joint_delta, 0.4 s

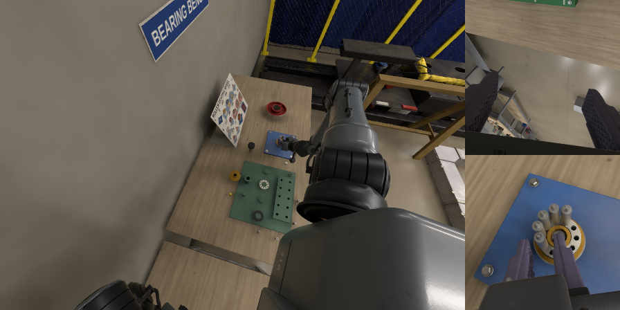R joints -19 84 -78 86 42 -33 127, 128 -711 934, 47 -53 -71, -76 -65 -1, 25. L joints 118 19 -123 135 -70 43 11, 200 189 1239, -53 37 -76, -15 -93 -35, 94. Torso joints 648. Base. Head -66 60. Camera 187 -61 1765, 20 -45 -87, -91 -41 0

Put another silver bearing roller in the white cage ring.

R489543495547510495507500 B500500500 E500500
